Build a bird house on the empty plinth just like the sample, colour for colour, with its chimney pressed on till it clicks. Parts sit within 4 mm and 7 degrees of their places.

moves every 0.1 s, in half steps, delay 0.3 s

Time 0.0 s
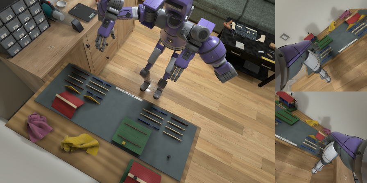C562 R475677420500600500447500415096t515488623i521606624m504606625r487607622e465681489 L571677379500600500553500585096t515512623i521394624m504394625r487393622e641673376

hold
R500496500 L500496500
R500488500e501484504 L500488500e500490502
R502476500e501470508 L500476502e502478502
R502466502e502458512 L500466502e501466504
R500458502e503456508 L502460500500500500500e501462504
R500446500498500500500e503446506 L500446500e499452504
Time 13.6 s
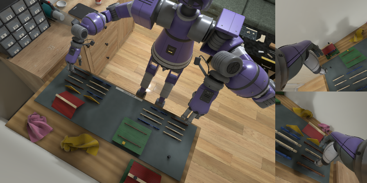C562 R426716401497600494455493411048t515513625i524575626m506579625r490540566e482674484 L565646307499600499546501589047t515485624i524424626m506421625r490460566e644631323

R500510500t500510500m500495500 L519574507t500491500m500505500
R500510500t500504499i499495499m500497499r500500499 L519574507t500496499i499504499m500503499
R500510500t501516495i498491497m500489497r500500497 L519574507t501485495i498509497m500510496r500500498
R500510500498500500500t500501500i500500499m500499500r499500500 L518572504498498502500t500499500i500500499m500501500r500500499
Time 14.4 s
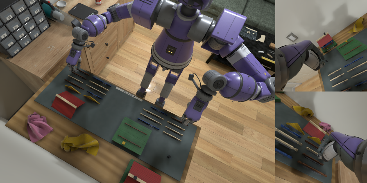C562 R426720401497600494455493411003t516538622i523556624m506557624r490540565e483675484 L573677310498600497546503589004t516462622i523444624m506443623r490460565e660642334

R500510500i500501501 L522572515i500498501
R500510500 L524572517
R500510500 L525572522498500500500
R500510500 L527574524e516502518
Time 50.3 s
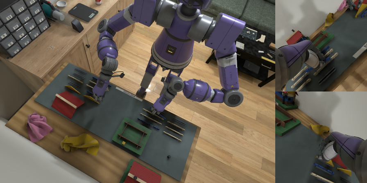C562 R467722356495600493452491413012t515533625i524560626m506561625r490540566e471682453 L549727337496600495569507572000t515461624i523447626m507447625r490459558e643679343

R400506581 L470484437502564502500
R405506578502498500500 L470484439502562502500
R409506575 L472486442500558502500
R423514562500498498500 L471486444500556500500
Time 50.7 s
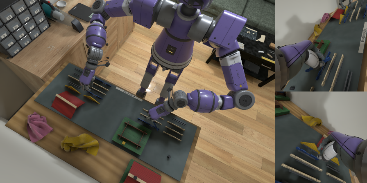C562 R446723373496600493453492412012t515533625i524560626m506561625r490540566e463662470 L543724325495600498594506535000t515461624i523447626m507447625r490458556e643665333

R434522554 L472486442500556500500
R452530540 L471490446500554500500
R466536530 L472494450502554502500
R480532515 L477502463502544502500
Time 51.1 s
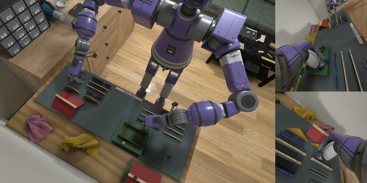C562 R430725386496600493454492411012t515533625i524560626m506561625r490540566e458641474 L538721314494600500600506498000t515461624i523447626m507447625r490457556e635654324

R493524505 L483510474500532502500
R500514500 L492514483498518500500
L497516492498508500500
hold
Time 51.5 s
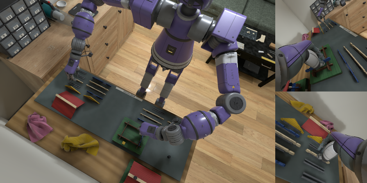C562 R422732393497600493454492411012t515533625i524560626m506561625r490540566e457641472 L532720304493600503591507460000t515461624i523447626m507447625r490457556e620656321

L500506500
hold
hold
hold
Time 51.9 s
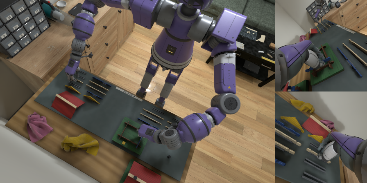C562 R422733393497600493454492411012t515533625i524560626m506561625r490540566e458643473 L531723302493600503589507455000t515461624i523447626m507447625r490457556e615657322

L500500500502500500500
L502502498506500501500
L502504498510498503500
L502508498510498503500
L500508498506498503500
L500510498
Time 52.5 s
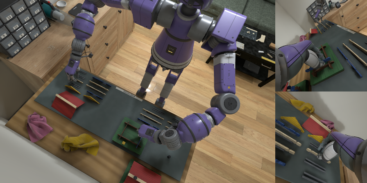C562 R422733393497600493454492411012t515533625i524560626m506561625r490540566e458643473 L531723302493600505589508455000t515461624i523447626m507447625r490457556e615658322

L502510500
L502510500
L500510500
L498508500
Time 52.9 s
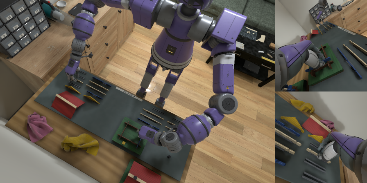C562 R422733392497600493454493411012t515533625i524560626m506561625r490540566e458643473 L531724302491599509589512457000t515461624i523447626m507447625r490457556e614660323

L500506500
L500504500
hold
hold
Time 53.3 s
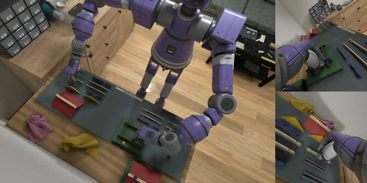C562 R422733393497600493454493411012t515533625i524560626m506561625r490540566e458643473 L531727302491599509589512457000t515461624i523447626m507447625r490457556e613661323

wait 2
R500504500 Lt501493498i500504498m499503498
R502510500 L500500500t500498500i500501500m500501500
R502516502 Lt500501500i500499500m500499500
R502518502502500498500t500503500i500496500m501498500 L500498500t500501500i499498500m500499500
